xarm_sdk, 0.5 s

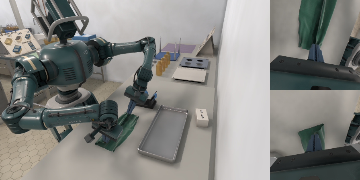R 476 -155 919, -38 15 -91, -91 -25 34, 2. L 425 54 919, -25 -33 -91, -91 -25 34, 2. Base. Camera 933 -485 1440, -57 67 -48, 77 63 -5
right.set_servo_cartesian([476.4, -154.9, 918.7, 159.7, 13.1, -79.5])
right.set_gripper_position(13)
left.set_servo_cartesian([425.1, 54.4, 918.8, 159.6, -13.6, -69.8])
left.set_gripper_position(15)
base.move(0.0, 0.0, 0.0)

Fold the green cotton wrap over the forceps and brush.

right.set_servo_cartesian([440.2, -163.2, 939.7, 167.3, 13.9, -77.7])
right.set_gripper_position(29)
left.set_servo_cartesian([393.5, 48.4, 938.4, 167.1, -14.0, -71.7])
left.set_gripper_position(30)
